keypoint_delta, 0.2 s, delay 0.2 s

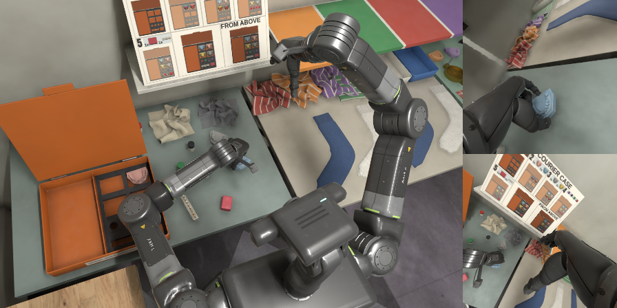R 174 596 590, 0 100 0, -34 0 94, 96, tips 15 -12 123, 21 106 124, 4 106 125, -13 107 122, -28 104 102. L 101 1060 605, 1 100 2, -50 2 -86, 35, tips 15 -12 124, 16 -82 126, 6 -43 64, -10 -41 57, -22 -41 52. Base. Camera 1901, 6 86 51, 100 -7 0

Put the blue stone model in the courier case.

R500500500500500500500500500 L498490499508501513493501488t502473495i502527495m500499499r500499499l500499499 B500500500
